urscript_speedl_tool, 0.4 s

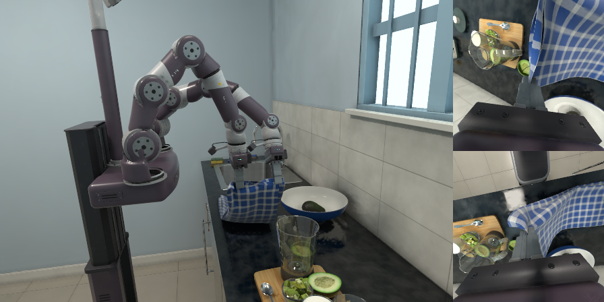R 27 356 947, 1 100 1, -14 -1 99, 4. L 168 360 972, 4 90 -43, -13 43 89, 4. Camera 1513, -1 24 97, 100 6 0

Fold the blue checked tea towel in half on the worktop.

speedl(in_tool([-0.001, -0.012, -0.071, 0.00, 0.00, 0.00]), a=5) # right
rq_move(255) # right
speedl(in_tool([-0.002, -0.040, -0.060, 0.00, 0.00, 0.00]), a=5) # left
rq_move(255) # left
